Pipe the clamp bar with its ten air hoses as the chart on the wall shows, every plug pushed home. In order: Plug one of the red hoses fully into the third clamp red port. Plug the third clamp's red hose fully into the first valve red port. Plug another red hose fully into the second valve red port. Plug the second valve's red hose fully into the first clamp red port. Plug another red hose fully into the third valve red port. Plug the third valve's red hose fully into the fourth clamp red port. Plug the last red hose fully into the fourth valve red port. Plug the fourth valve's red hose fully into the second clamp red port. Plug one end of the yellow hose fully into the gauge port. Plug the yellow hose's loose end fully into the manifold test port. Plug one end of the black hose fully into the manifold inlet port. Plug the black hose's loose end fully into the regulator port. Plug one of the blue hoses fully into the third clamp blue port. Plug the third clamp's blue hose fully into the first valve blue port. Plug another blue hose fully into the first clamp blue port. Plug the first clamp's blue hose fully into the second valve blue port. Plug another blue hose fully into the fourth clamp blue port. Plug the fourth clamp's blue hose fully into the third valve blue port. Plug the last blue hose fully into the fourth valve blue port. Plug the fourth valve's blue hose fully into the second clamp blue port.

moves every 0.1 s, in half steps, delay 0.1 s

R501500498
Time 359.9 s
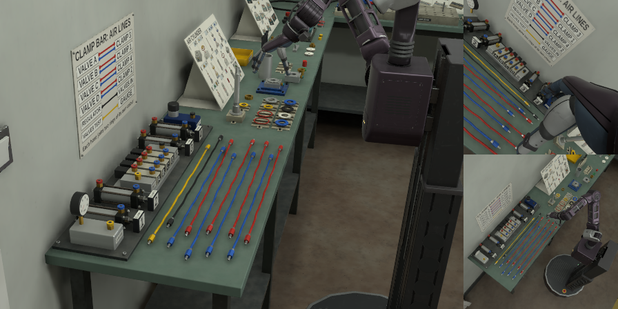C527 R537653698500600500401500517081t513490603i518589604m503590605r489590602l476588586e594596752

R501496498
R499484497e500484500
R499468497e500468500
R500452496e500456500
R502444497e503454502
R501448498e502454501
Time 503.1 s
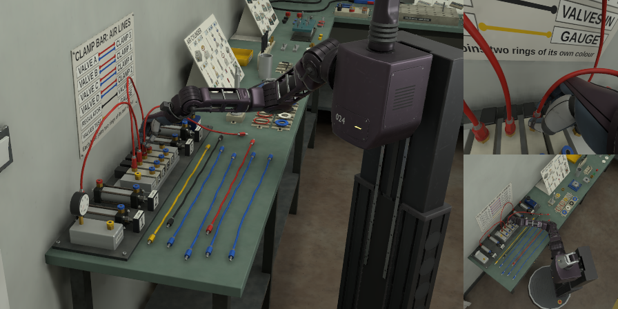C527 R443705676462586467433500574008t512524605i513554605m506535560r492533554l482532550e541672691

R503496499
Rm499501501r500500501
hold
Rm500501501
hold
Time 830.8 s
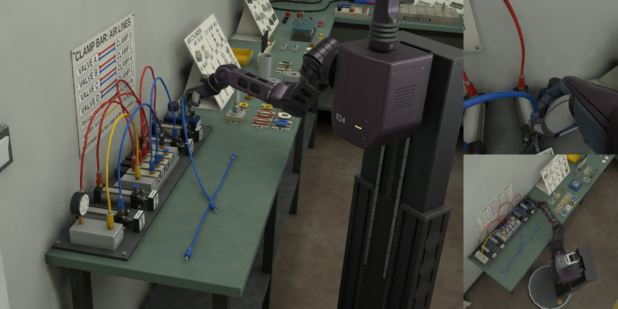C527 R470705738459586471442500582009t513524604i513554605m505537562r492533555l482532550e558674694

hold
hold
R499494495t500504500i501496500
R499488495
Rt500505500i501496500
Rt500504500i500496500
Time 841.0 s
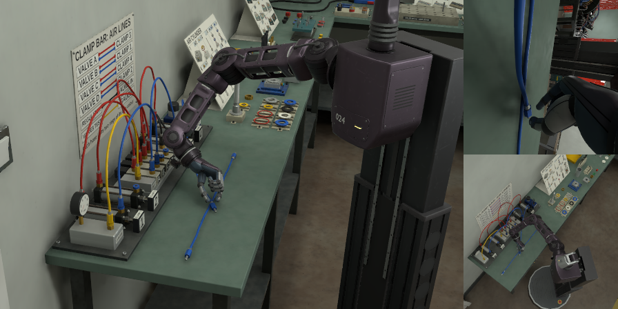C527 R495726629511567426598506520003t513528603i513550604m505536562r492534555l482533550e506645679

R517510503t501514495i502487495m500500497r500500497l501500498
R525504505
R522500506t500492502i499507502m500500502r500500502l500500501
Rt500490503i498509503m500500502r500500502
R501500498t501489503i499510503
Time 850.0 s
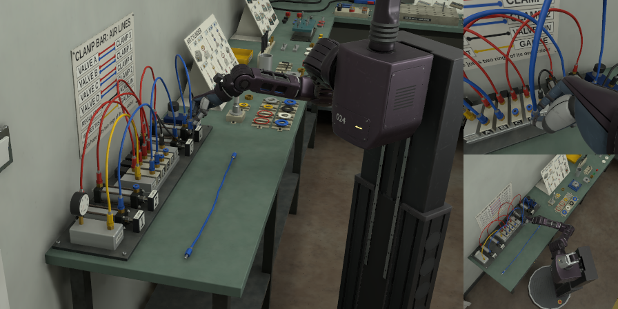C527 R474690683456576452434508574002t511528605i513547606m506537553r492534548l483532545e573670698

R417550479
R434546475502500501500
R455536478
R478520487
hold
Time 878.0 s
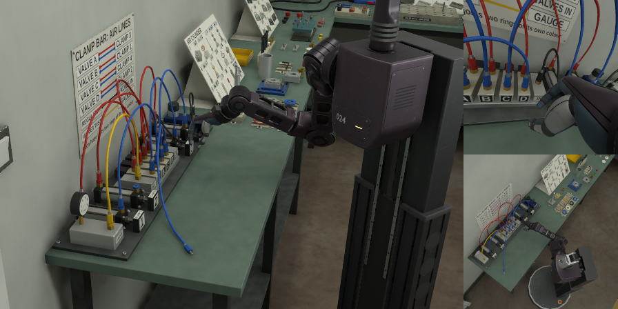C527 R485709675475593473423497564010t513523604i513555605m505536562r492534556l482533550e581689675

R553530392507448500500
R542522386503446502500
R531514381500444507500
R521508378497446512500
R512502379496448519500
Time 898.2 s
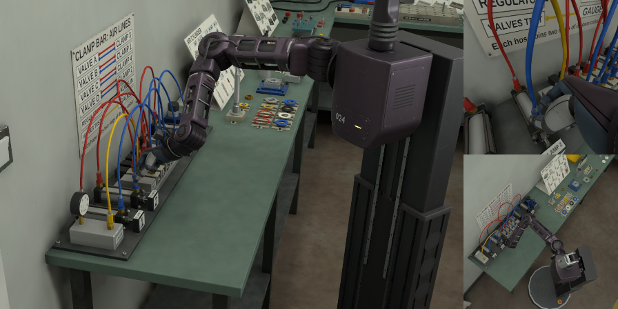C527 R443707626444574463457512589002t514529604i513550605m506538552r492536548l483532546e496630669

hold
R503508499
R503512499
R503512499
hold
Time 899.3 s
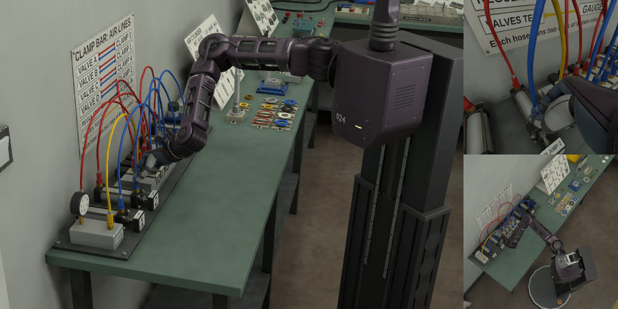C527 R444708626444574462457513589002t515529604i513550605m506538552r492536548l483532546e496631669

R501512498
hold
hold
R502504497t498514495i502486494l499500500
R502500497t499505499i500495499l499500500
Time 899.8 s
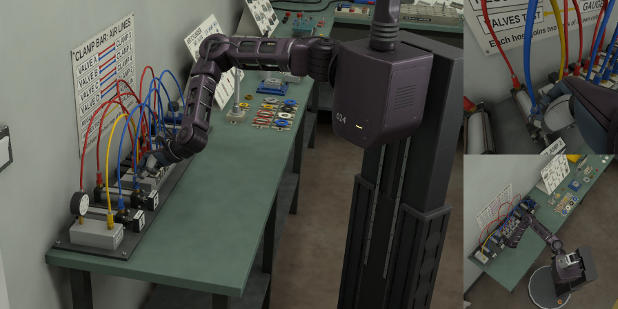C527 R444708626444573461456513589002t516529604i514549605m506538552r492536548l483532546e497632669

R501498498t500499500i500501500l501500500
R501498498503500499500t500497500i500503500l501500500
R499494497511498493500
R498486496522494487500
R498480496528490484500
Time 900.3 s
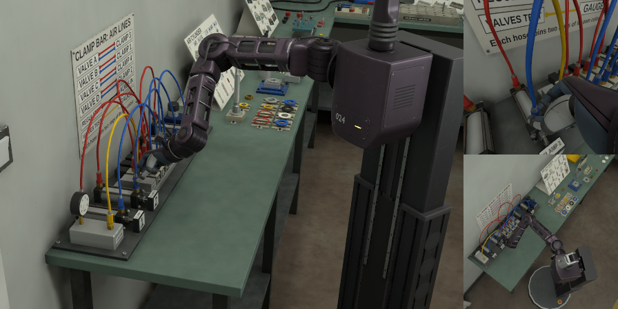C527 R444708626447577464455510589007t516526604i513552605m506538552r492536547l483531545e496630668

R498480496531490483500e489474479
R499486497522494487500
Rm500500501r500500501
Rt499499500i500501500m500500502r500500503l500501502
Rt498499500m500500504r500498505l500500502
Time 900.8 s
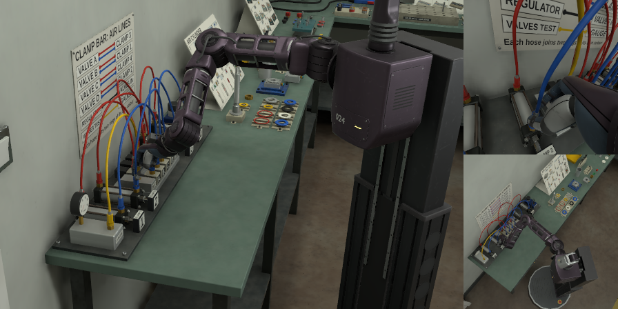C527 R443705626457587476451500587007t516526604i513553605m506538552r492536548l483532545e494627665

Rt497499500m499499507r500499503l500500502
R503494499t497503500i500496500m499499508r500498505l500501503
R503490499r500499504
R501488498i500496500
Rt500503500i500496500
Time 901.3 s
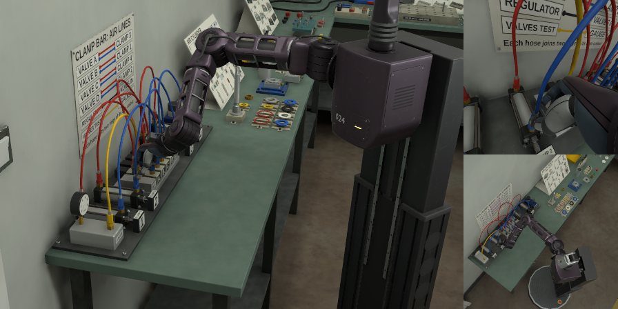C527 R443704626457587476451500587004t512527604i513550605m505537561r492534555l482533549e495626665

R503498499t500504500m500500501
hold
R503502499t501509497i502491496m500500499r500500499
R501506498t502520491i504479489m500500497r500500498l500500498
R501510498t504529486i506472484r500500497
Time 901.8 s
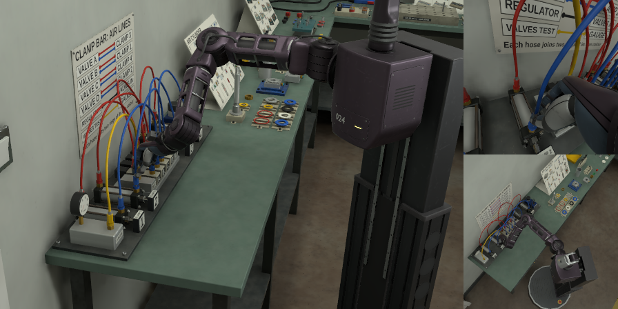C527 R443704626457587476451500587000t513530604i514547605m505537562r492534555l482533550e494626665

R503512499t504529485i506471483m500500497l501500498
R502516501t504532481i506468479m500500497r500500498l501501498
R500522500t504531482i507468480r500500498
R500528500t503529484i506470482m500500497r500500498l500500498
R502530501t503528485i505471483r500500498l500500498
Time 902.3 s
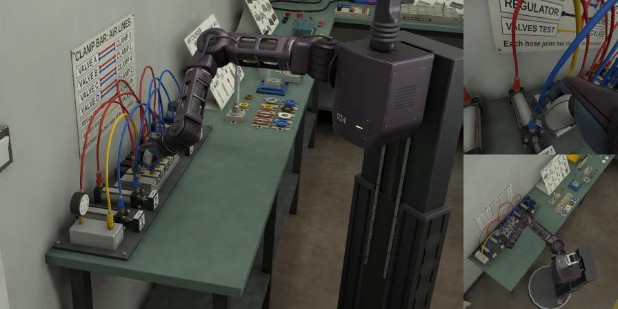C527 R443705626455586475451500587000t514532603i514547605m505537557r492534552l483534547e494627664

R502534501t503526487i505473485m500500498r500500498
R501532503t502524489i504475487m500500498r500500498l500500498
R501534503t502522490i504477488m500500498r500501498
Rt501521491i503478489m500500498l500501499
Rt500520492i503479490m500501498l500501499
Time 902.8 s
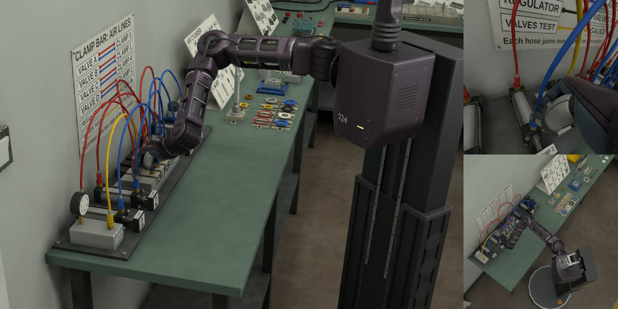C527 R443706626455586475451499587000t516531604i515546605m505537554r492534549l482533544e494628664

Rt500521491r500501499
R500524500i503478489l500501499
R500510500
R500498500t500523489i504477488r499501499
R500490500
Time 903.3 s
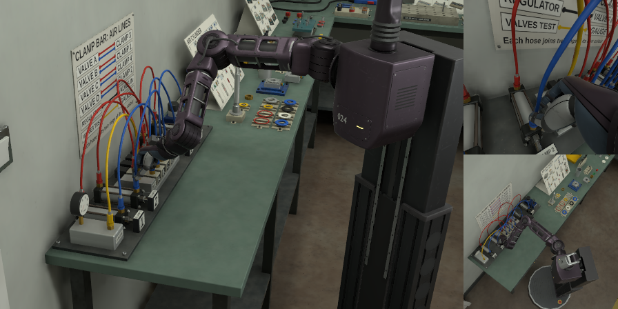C527 R443706626456586475451500587000t515530604i515545605m505538552r492535547l482535543e494628665

R502488501
Rt501522490i504479489
Rt502521491i504481490
Rt502520492i504482492
Rt501513496i502489496r500501500
hold
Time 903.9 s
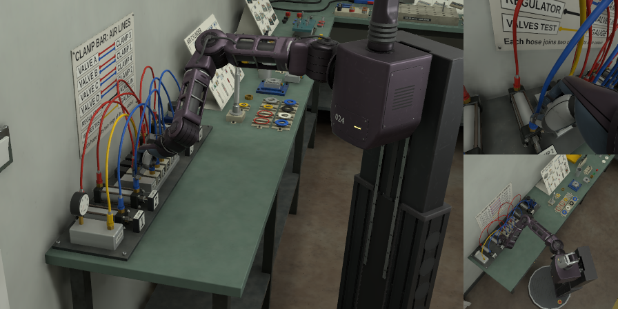C527 R443705626457587476451500587000t513529604i514545605m505538552r491536547l482535543e494627665

Rt500509497i501493497m500500502r500500501l500500501
R506492501t500500499i499502499m500499505r500499503l501499502
R513486505t500495500i499509500m500497507r500498507l501499505
R523482509t500494500i499510500m500499507r500499504l500499504
R535486504l500499502
R544490493500498500500i499503500m500501503r500500502l500500501
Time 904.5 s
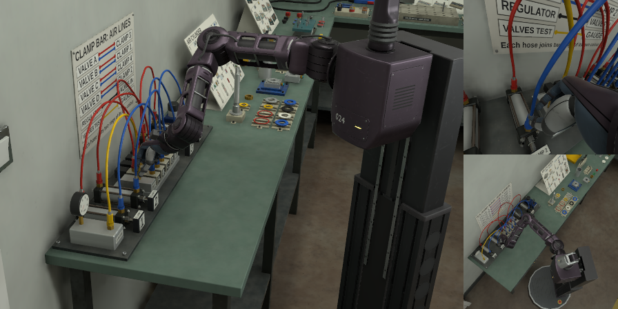C527 R447702627456587476451500587009t512524604i513555605m505536561r491535552l482534547e496626668

R562488478498498499500l500500501
R576484466493496496500
R582482451481488484500r500500501l500500501
R581486439471478471500r500500501l500500501
R573496425469474463500e506480513
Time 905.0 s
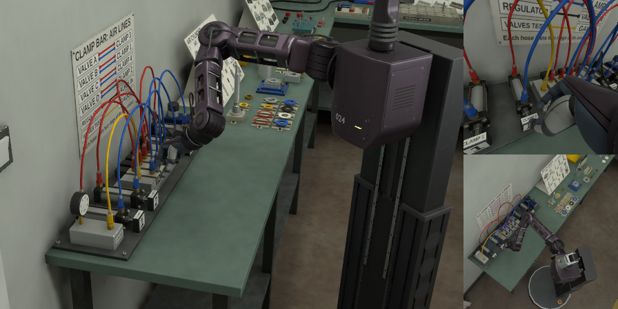C527 R464699618467587463445515582011t512523604i513555605m505537562r491534554l482534549e497623670

R564502412471476462500r500499501e494488487
R561498397484484467500
R564490389500492477500
R566470393515502495500e461468365
R566456404522510513500l501499501e474436324
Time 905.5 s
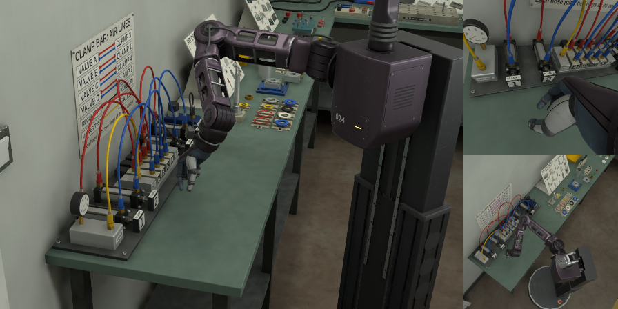C527 R481696593491588453442534574011t512523604i513555605m505537562r491534555l481534549e491618652

R561448425522514525500e502402308
R554448444519516530500e535392309
R545452459517516531500e558406332
R538456467515516530500e571426354
R532468473512512523500e565452390
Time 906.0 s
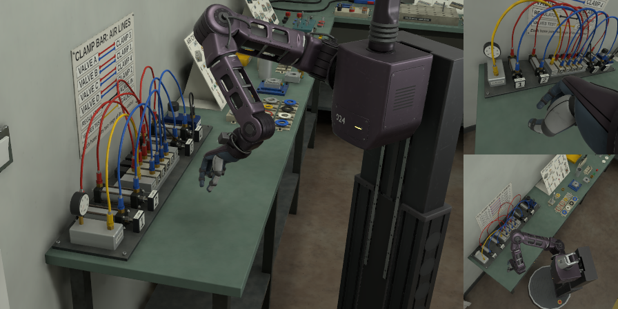C527 R493684579464589471448507585011t512523604i513555605m505537562r491533556l482533550e499596608

R527478479509508517500e552470424
R516488489504504509500e531486460
hold
hold
R501500498
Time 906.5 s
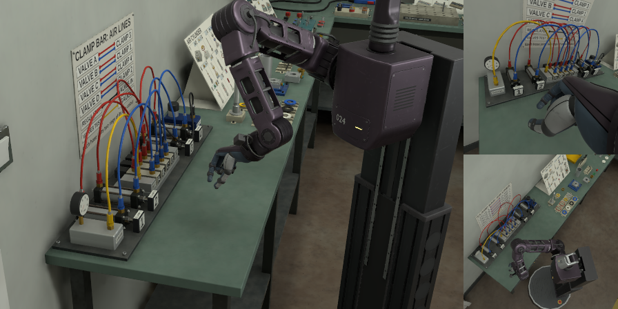C527 R496681577456586475451500587011t512523604i513555605m505537562r491533556l482533550e506592598

hold
hold
hold
hold
R502500501
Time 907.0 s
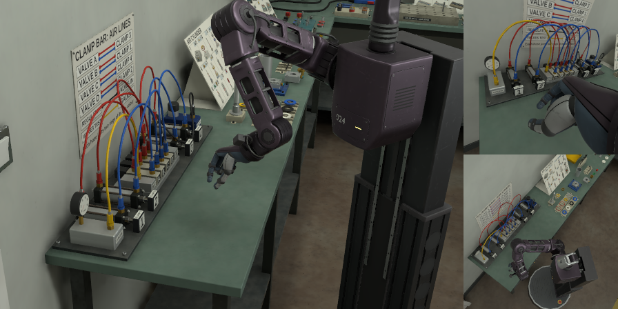C527 R496681577456586475451500587011t512523604i513555605m505537562r491533556l482533550e506592598

hold
hold
hold
hold
hold
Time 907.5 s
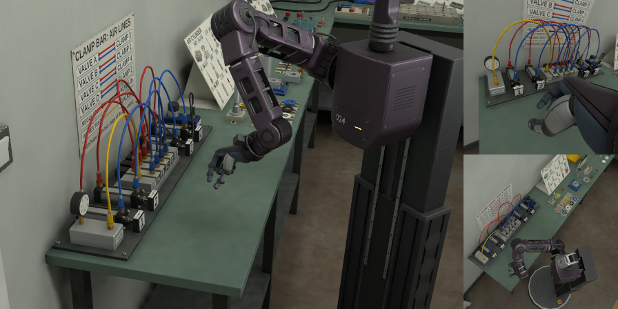C527 R496681577456587475451500587011t512523604i513555605m505537562r491533556l482533550e506592598

done
